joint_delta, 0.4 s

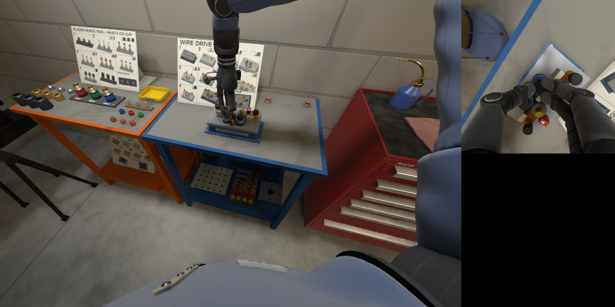R joints 120 23 -112 109 -72 22 159, 703 -36 120, 0 0 -100, 97 25 0, 9, tips 0 -17 177, 15 15 178, -15 14 178. Torso joints 606. Base. Camera 132 -8 536, 63 -4 -77, -7 -100 0

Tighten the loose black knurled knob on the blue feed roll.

R500501507498493502548499t500500500i500499500m500501499 B500500500
